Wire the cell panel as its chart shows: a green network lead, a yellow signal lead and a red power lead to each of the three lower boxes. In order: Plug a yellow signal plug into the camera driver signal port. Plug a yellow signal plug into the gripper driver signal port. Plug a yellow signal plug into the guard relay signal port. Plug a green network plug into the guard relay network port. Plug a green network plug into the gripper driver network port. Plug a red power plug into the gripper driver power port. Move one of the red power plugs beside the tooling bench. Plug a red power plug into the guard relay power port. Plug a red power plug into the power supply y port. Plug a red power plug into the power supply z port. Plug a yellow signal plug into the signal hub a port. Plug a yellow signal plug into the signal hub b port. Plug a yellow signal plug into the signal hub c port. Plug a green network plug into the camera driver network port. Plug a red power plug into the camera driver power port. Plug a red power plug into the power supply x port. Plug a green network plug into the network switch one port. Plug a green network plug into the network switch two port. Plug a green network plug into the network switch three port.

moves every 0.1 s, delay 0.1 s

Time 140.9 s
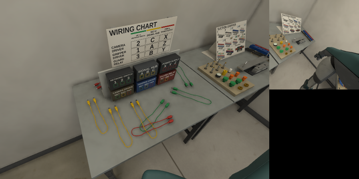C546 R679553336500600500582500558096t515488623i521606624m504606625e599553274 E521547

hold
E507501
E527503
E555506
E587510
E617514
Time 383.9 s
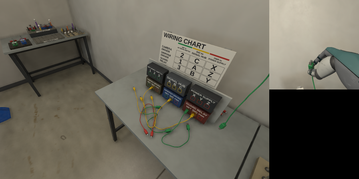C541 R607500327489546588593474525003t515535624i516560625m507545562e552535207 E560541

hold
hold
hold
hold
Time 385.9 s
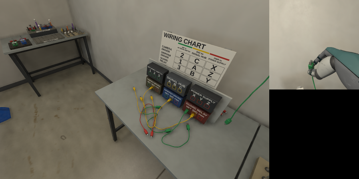C541 R607500327489546588593474525003t515535624i516560625m507545562e552535207 E560541

hold
hold
hold
hold
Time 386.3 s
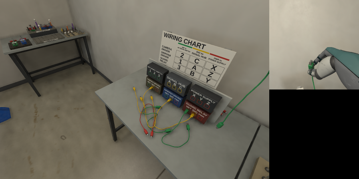C541 R607500327489546588593474525003t515535624i516560625m507545562e552535207 E560541

hold
hold
hold
hold
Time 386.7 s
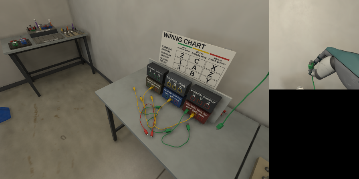C541 R607500327489546588593474525003t515535624i516560625m507545562e552535207 E560541

hold
hold
hold
hold
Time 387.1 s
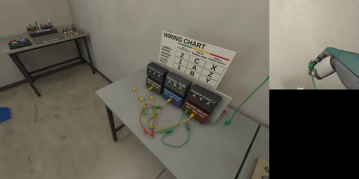C541 R607500327489546588593474525003t515535624i516560625m507545562e552535207 E560541

hold
hold
hold
hold
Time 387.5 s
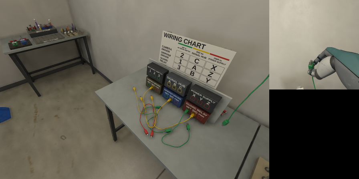C541 R607500327489546588593474525003t515535624i516560625m507545562e552535207 E560541

hold
hold
hold
hold
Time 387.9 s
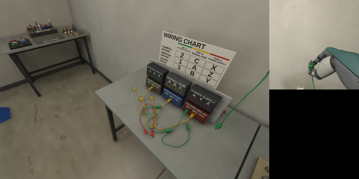C541 R607500327489546588593474525003t515535624i516560625m507545562e552535207 E560541

hold
hold
hold
hold
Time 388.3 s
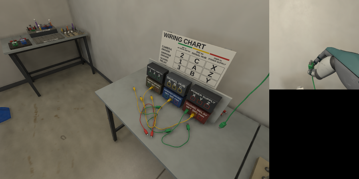C541 R607500327489546588593474525003t515535624i516560625m507545562e552535207 E560541

hold
hold
hold
hold
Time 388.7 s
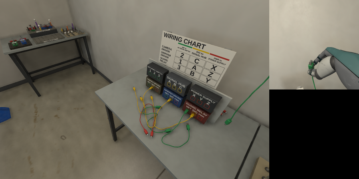C541 R607500327489546588593474525003t515535624i516560625m507545562e552535207 E560541

hold
hold
hold
hold
